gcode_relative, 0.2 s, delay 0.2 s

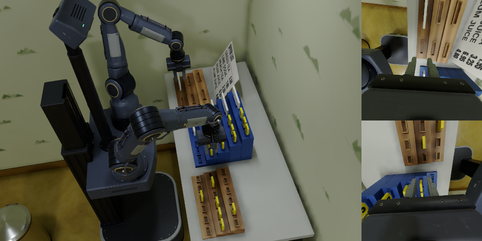R 416 -171 155, 0 0 -100, -100 0 0, 28. L 344 269 183, 0 0 -100, 100 0 0, 28. Base. Camera 267 -1039 1370, 3 66 -75, 99 -13 -8

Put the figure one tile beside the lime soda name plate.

T1 G91 G1 X-4.6 Y-33.2 Z-16.4
